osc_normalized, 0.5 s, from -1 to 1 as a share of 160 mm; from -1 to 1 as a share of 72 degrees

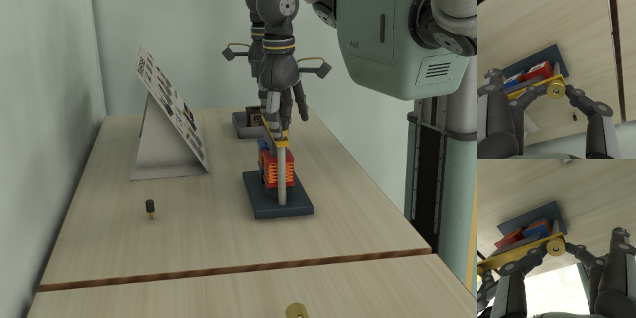R 381 -8 181, -2 0 -100, -53 -85 1, 23, tips 0 -22 144, 23 90 140, 0 19 146, -23 88 140. L 429 158 180, -1 -1 -100, 68 73 -1, 23, tips 0 21 145, 23 -89 140, 0 -20 146, -23 -89 140. Base. Camera 880 1139 517, -33 -88 -34, -93 36 -5

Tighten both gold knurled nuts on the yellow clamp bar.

[0.003, 0.002, 0.000, -0.014, -0.001, -0.823, 0.86, 0.000, 0.000, 0.000, 0.000, -0.045, 0.021, 0.000, 0.000, 0.000, 0.000, -0.041, 0.021, -0.002, 0.004, -0.001, -0.008, -0.008, -0.824, 0.86, 0.000, 0.000, 0.000, 0.000, 0.030, 0.015, 0.000, 0.000, 0.000, 0.000, -0.005, -0.007, 0.000, 0.000, 0.000]
